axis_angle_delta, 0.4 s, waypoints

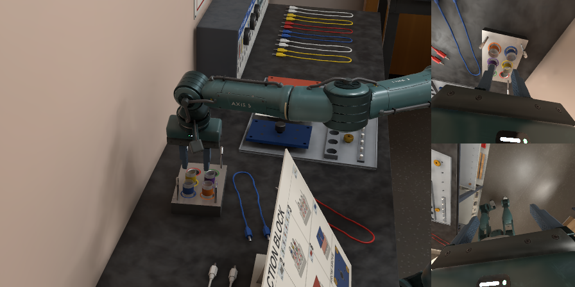R 383 -165 326, 0 0 -100, 0 -100 0, 110. L 238 756 109, 19 -10 -98, 48 88 0, 37. Base. Camera -882 1143 889, 79 -31 -52, -35 -94 2

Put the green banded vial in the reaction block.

right position: 0.0 0.0 0.0; rotation: 0.65 -0.72 0.25 0.1
left position: 2.6 -14.0 0.6; rotation: -0.20 -0.23 -0.95 14.3
base: 0.0 0.0 0.0
